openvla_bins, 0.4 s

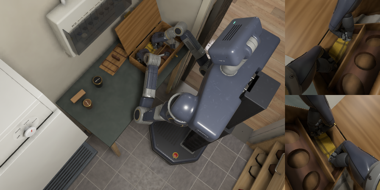R 88 -313 1458, -8 36 93, -99 -16 -3, 0, tips 17 42 125, 16 54 126, 3 44 124, -13 47 122, -27 49 109. L 19 -225 1421, -5 32 95, 38 88 -28, 0, tips 15 -37 126, 17 -50 125, 5 -48 126, -12 -48 122, -27 -49 109. Base. Camera 2120, 3 -36 -93

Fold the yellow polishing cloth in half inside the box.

127 126 122 128 128 128 0 128 128 128 128 128 128 128 128 128 128 128 128 128 128 128 127 125 121 128 128 128 1 128 128 128 128 128 128 128 128 128 128 128 128 128 128 128 128 128 128
